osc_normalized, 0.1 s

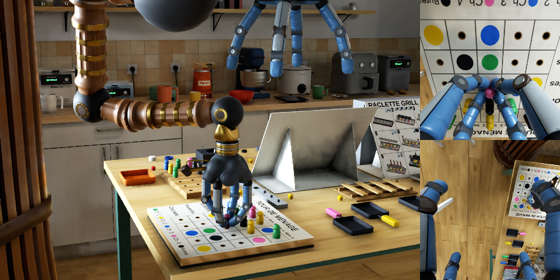R 581 92 477, 0 0 -100, 0 100 0, 195, tips 0 -110 179, 109 0 179, 0 109 179, -109 0 179. L 395 316 51, 0 0 -100, -99 11 0, 12, tips 0 15 177, 15 0 178, 0 -17 177, -16 0 177. Camera 748 -871 551, -31 92 -23, 95 32 0

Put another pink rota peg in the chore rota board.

[0.000, 0.000, 0.000, 0.000, 0.000, 0.000, -1.00, 0.000, 0.000, 0.000, 0.000, 0.000, 0.000, 0.000, 0.000, 0.000, 0.000, 0.000, 0.000, 0.001, 0.003, -0.013, 0.000, 0.000, 0.000, 1.00, 0.000, 0.000, 0.000, 0.000, 0.000, 0.000, 0.000, 0.000, 0.000, 0.000, 0.000, 0.000]
